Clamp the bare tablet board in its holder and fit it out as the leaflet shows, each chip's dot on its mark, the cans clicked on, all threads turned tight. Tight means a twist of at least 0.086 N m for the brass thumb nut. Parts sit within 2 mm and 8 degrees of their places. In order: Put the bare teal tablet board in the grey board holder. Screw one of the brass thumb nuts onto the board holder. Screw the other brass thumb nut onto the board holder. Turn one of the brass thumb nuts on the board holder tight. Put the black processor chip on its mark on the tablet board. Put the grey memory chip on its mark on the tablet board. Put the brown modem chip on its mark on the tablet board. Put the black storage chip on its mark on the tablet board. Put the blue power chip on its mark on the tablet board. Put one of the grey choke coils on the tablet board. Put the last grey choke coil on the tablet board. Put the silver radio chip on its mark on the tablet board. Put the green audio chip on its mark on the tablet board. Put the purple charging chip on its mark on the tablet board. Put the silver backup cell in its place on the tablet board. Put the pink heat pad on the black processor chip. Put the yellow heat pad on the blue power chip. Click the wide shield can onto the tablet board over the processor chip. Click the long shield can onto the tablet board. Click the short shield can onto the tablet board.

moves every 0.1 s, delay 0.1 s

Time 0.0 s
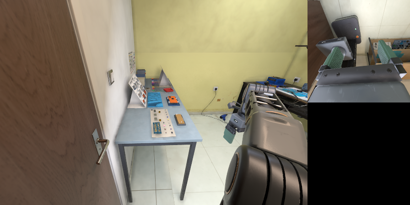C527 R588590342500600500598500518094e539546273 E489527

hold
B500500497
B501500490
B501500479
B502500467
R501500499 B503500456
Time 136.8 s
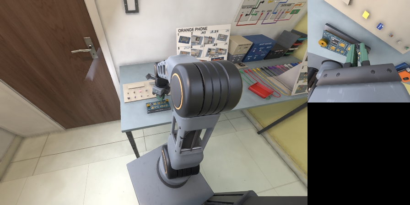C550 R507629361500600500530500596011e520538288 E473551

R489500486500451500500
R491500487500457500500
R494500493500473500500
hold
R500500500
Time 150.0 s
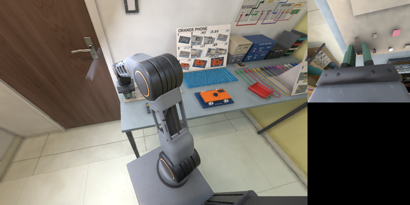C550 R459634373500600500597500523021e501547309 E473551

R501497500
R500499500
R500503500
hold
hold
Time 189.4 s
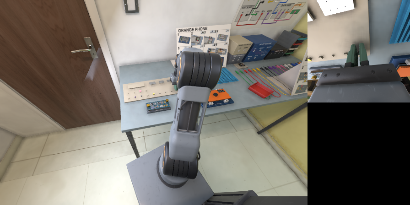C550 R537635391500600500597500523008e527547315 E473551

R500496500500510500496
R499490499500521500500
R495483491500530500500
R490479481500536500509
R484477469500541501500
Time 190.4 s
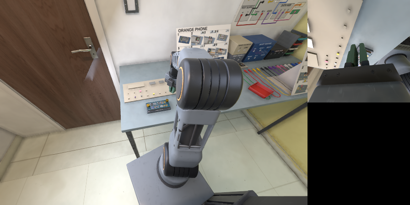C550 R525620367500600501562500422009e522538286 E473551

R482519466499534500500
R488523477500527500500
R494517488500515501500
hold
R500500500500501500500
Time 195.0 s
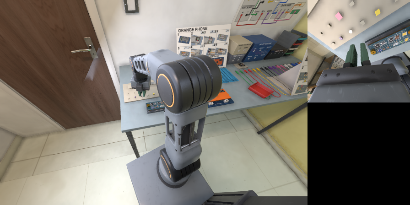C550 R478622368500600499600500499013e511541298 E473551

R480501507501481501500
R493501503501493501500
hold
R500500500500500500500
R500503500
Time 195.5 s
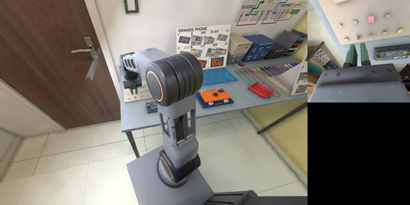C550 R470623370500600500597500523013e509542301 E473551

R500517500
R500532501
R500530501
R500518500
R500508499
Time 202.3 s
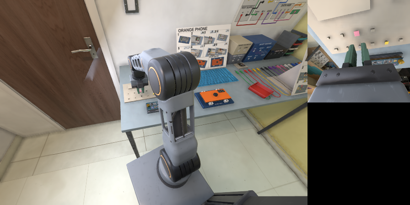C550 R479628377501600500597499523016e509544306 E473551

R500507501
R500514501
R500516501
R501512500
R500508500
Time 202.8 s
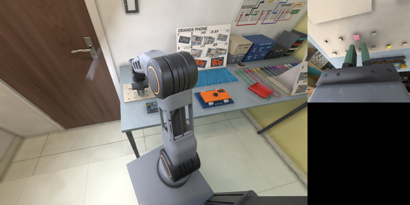C550 R479633378500600500597500523016e509545308 E473551

R500505500
hold
hold
hold
R500500500500500501493
hold
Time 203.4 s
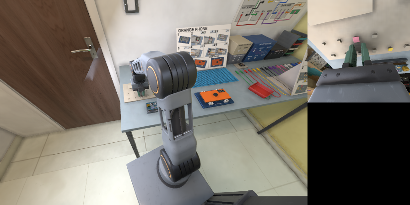C550 R479634378500600500597500523016e509545309 E473551

R500500500500500500500
hold
hold
R500500500500500500497
hold
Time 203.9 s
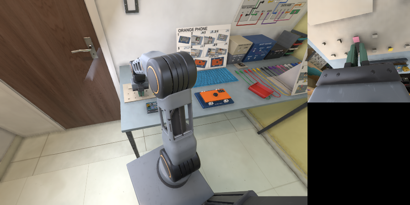C550 R479634378500600500597500523008e508545309 E473551

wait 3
R500495500
R502491499500497500500
R512491493500481500500
R525493486500463500500
R537494479500450500500
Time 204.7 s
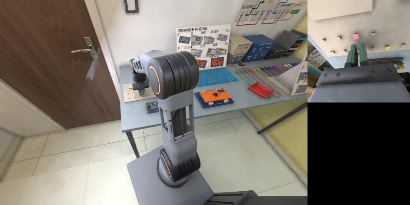C550 R482632376500600500592500540008e512543304 E473551

R544494475500444500500
R548495473500441500500
R547495473500441499500
R541497476500445499500
R533498481500453499500
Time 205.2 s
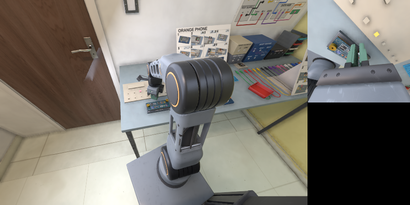C550 R507628362500600500506500600008e520538288 E473551

R519499490500471499500
R507500496500489499500
hold
R500500500
R500500501
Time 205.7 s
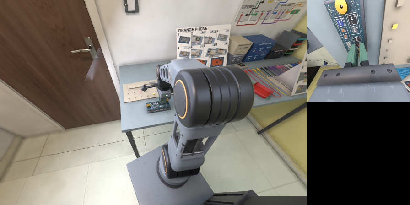C550 R512628359500600500480500598008e521538285 E473551

R500505501
R500509500
R500509500
R500505500
R500502500
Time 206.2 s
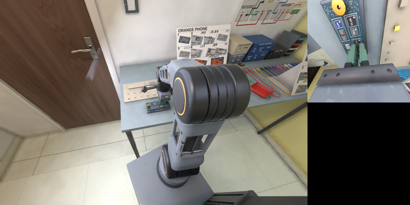C550 R512631359500600500480500598008e521538286 E473551

hold
hold
R500500500500500500506
hold
hold
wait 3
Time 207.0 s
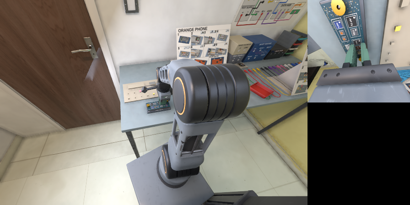C550 R512632359500600500480500598014e520538286 E473551

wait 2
R500495500
R498492502500502500500
R490492508500512500500
R480495516499524501504
R471497525500537501500
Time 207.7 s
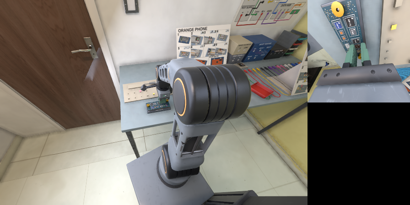C550 R509629361500600500491500600014e520538289 E473551

R465498529500545500500
R460498533500551500500
R458498534500553500500
R459499534500553501500
R461500531500550501500
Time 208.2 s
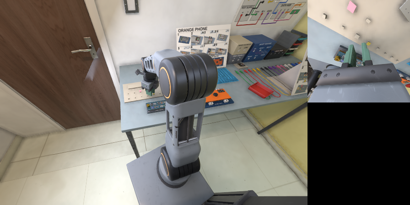C550 R490628377501600500569500572018e512543306 E473551

R467500527500542501500
R474500522500533500500
R486500512501519500500
R495500504
hold
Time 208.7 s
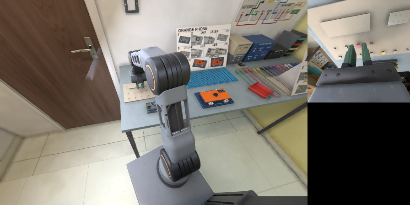C550 R477628388500600500597500522018e507548314 E473551

hold
R500507501
R500514500
R500516500
R500512500
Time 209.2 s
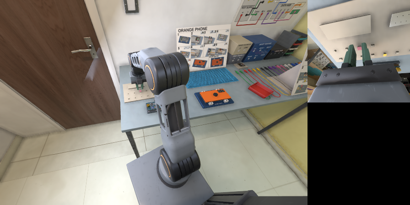C550 R477632388500600500597500523018e506549315 E473551

R500508500
R500505500
hold
hold
hold
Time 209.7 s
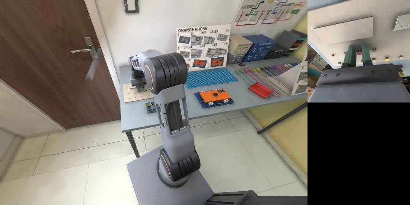C550 R477635388500600500597500523018e506549316 E473551

R500500500500500500497
R500500500500500500496
R500500500500500500509
hold
R500500500500500500497
hold
R500500500500500500497
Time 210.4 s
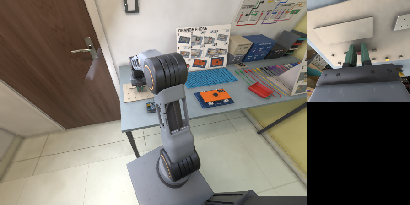C550 R477635388500600500597500523017e506549316 E473551

hold
hold
R501500500500500500497
hold
hold
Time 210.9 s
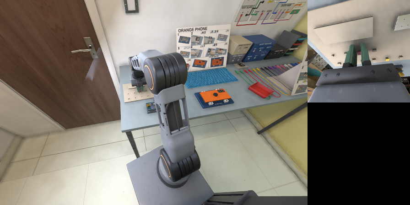C550 R477635388500600500597500523014e506549316 E473551

R500499500500500500496
hold
hold
hold
R500496500500500500496
R501491498500504500509
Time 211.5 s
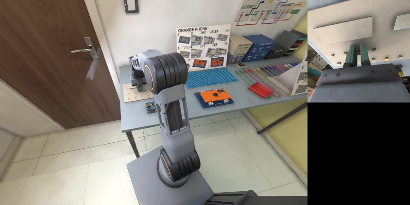C550 R477634388500600500597500523012e506549316 E473551

R507483490500521500500
R515479479499539500500
R525478466499551500500
R532482456500557500500
R535490451500559500500
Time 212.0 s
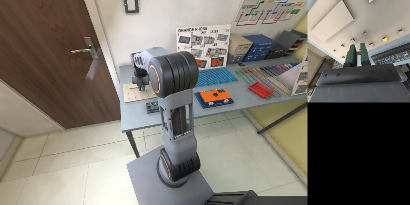C550 R484625377500600500594500465013e513541301 E473551

R535499451499559500500
R529509459499556500500
R522516469499550500500
R512513483499531500500
R504505495500512500500
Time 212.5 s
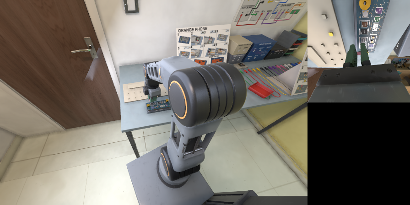C550 R499628357499600500524500403013e520538285 E473551

R500500500
R500500500
R500501500
R500505500
R499509500
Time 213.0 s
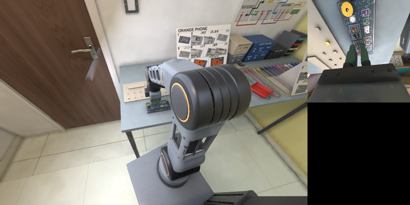C550 R499629356500600500520500402013e520538285 E473551

R499509500
R500506500
hold
hold
hold
R499498500
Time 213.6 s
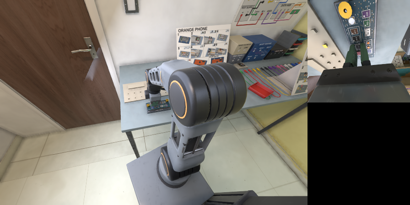C550 R499632356500600500520500402013e519538286 E473551

hold
hold
R500502500
hold
hold
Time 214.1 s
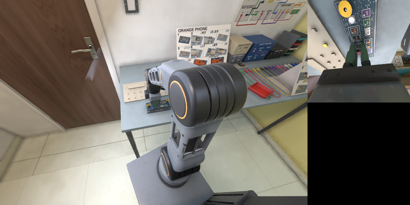C550 R499632356500600500520500402013e519538286 E473551

hold
R500500500500500500514
R500500500500500500504
hold
hold
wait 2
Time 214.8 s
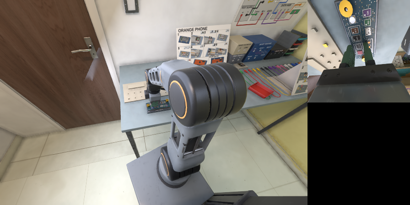C550 R499632356500600500520500402020e519538286 E473551

hold
hold
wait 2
R500495500
R501490502
R502486511500499500500
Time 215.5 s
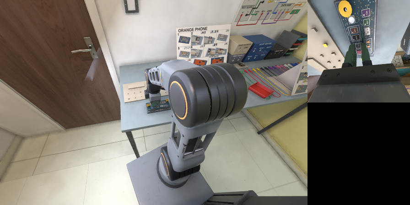C550 R499630356500600500520500402017e520538285 E473551

R503485522
R505491536499499499500
R506499544
R506505544500499500500
R505506536
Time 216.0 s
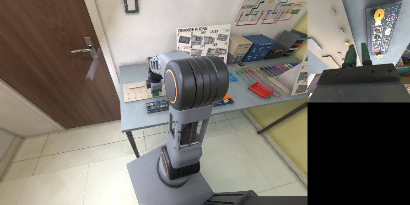C550 R501627374500600499522499402017e517540299 E473551

R503504520
hold
R500499500
hold
R500501500
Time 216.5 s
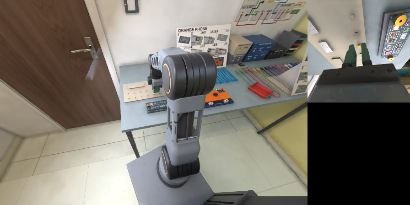C550 R502628379500600500522500403017e517542304 E473551

R500508500
R500514500
R500515500
R500512500
R500508500
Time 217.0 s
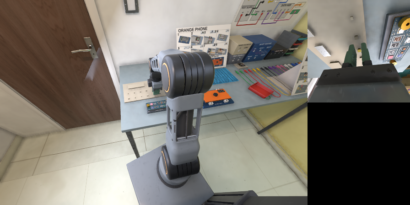C550 R502633379500600500522500403017e516543306 E473551

R500505500
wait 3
R500500500500500500497
R500500500500500500509
hold
hold
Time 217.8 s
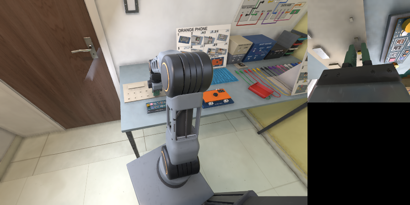C550 R502635379500600500522500403014e516543306 E473551

R500500500500500500497
hold
hold
hold
hold
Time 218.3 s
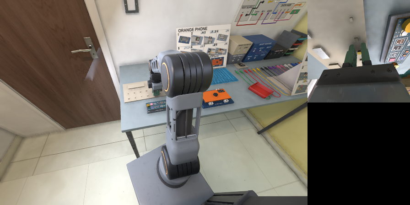C550 R502635379500600500522500403011e516543306 E473551

R500500500500500500497
hold
hold
R500495500
R499490498
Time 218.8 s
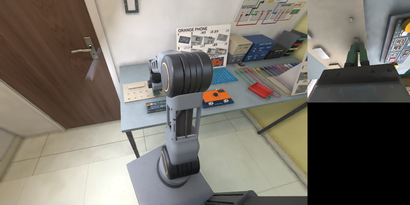C550 R502634379500600500522500403009e516543306 E473551

R499485486500501500500
R498483471
R498487455
R497494445500501500500
R497500445
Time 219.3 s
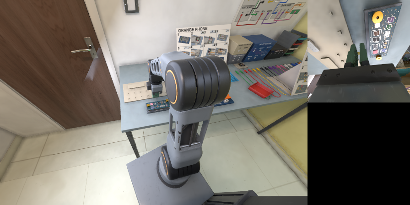C550 R501628362500600500521500402009e519538289 E473551

R498502455
R499503475
R499501491
hold
hold
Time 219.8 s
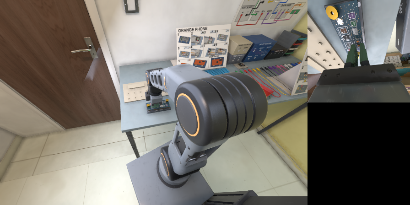C550 R500628350500600500521500402009e521537278 E473551

R500505500
R500508500
R500508500
R500505500
hold
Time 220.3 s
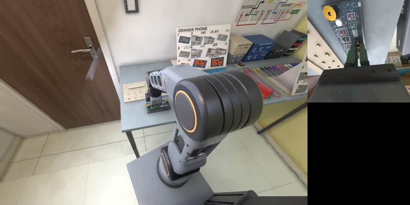C550 R500631350500600500521500402009e521537280 E473551

hold
hold
R500500500500500500505
hold
hold
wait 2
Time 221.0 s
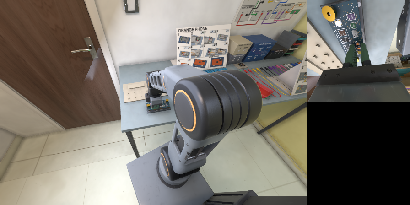C550 R500631350500600500521500402014e521537280 E473551

hold
R500495500
R500492503500499500500
R499492514500491500500
R498496528500480500535
R497499541500470500500
R496501547500464500500
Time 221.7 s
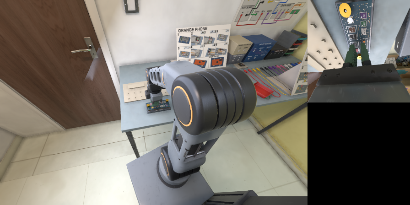C550 R499629360500600500545500411014e519538288 E473551

R496502552500459500500
R496502556501455500500
R496503558501453500500
R496503557501454500500
R496504554500457500500
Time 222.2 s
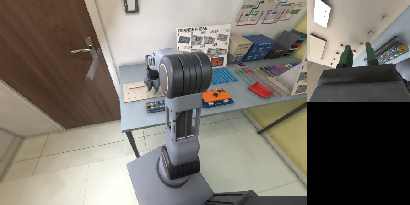C550 R498630389500600500595500469049e514546313 E473551

R496504551500460500500
R497504544501466500500
R497504535501474500500
R498502521501485500500
R499501508
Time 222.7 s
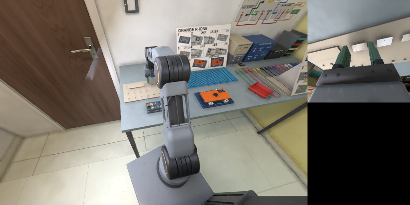C550 R496632409500600499598500521049e512557330 E473551

hold
hold
R500504500
R500508500
R500509500
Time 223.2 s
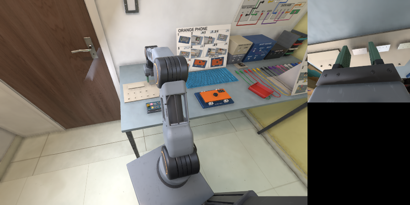C550 R496633409500600500597500523049e512558330 E473551

R500505500
hold
hold
R500498501
R500497501
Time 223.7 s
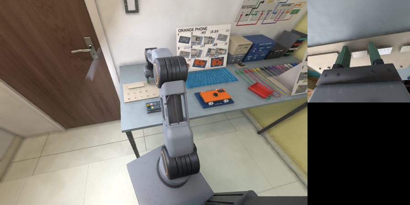C550 R496634409500600500597500523049e511558330 E473551

R500499500
R500503499
hold
hold
hold
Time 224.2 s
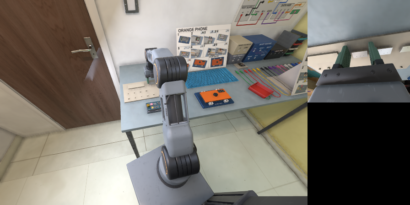C550 R496635409500600500597500523049e511558330 E473551

R500500500500500500488
hold
hold
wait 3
R500492500500500500496
R500485498
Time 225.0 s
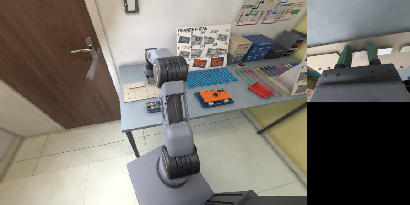C550 R496634409500600500597500523041e512558330 E473551

R501483487
R501488473500501500500
R501490460
R501492451
R502495445
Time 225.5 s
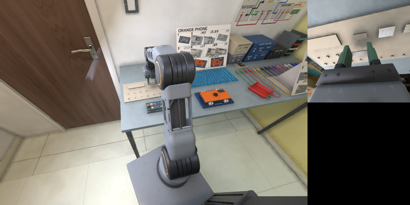C550 R496628394500600501598500522041e513548316 E473551

R502497442499501500500
R502499442
R502500446
R501502454
R501504463
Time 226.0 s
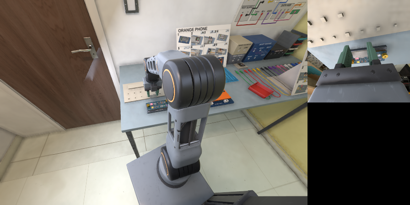C550 R497627366500600501598500521041e517539293 E473551

R501504478
hold
hold
hold
R500505500
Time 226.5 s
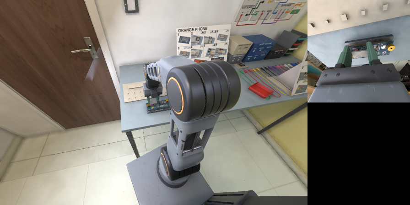C550 R497628361500600500598500521041e518538289 E473551

R500510500500501500492
R500510500
R500506501
hold
hold
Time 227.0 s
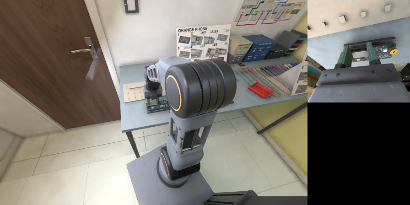C550 R497632361500600500598500520041e518538291 E473551

R500500500
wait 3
R500502500
R500504500
R500504500
hold
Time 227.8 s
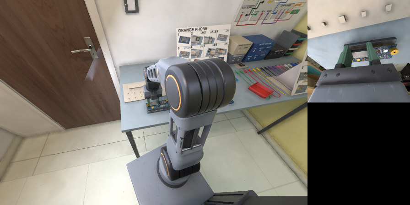C550 R497632361500600499598500520041e518538291 E473551

hold
R500501500
R500499500
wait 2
R500499501500500500514
R500499501500500500506
R500500500
hold
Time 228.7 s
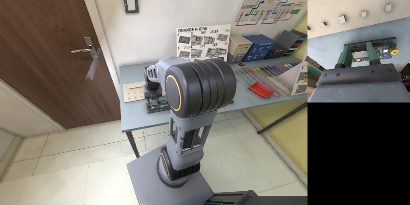C550 R497632361500600500598500520044e518538290 E473551

hold
hold
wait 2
R500495500
R501492502500499500500
R508493512
